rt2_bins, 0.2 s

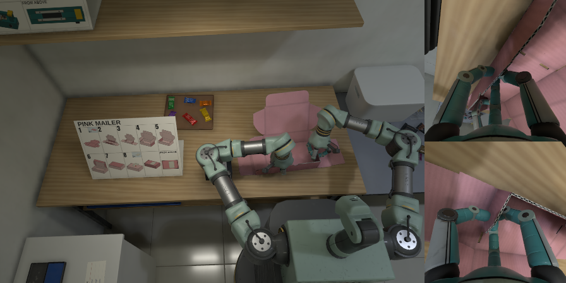R 464 -98 21, -30 8 -95, 3 100 7, 2, tips 0 -18 130, 5 -3 134, -4 -2 134. L 407 61 47, 6 -17 -98, 43 89 -12, 0, tips 0 6 145, 8 -5 145, -5 -3 145. Base. Camera -113 335 1192, 50 2 -86, -2 -100 -4

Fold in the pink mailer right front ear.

0 128 128 128 128 128 128 219 128 128 128 128 128 128 128 128 128 128 128 124 128 128 128 187 128 127 127 126 128 127 129 129 126 128 128 128
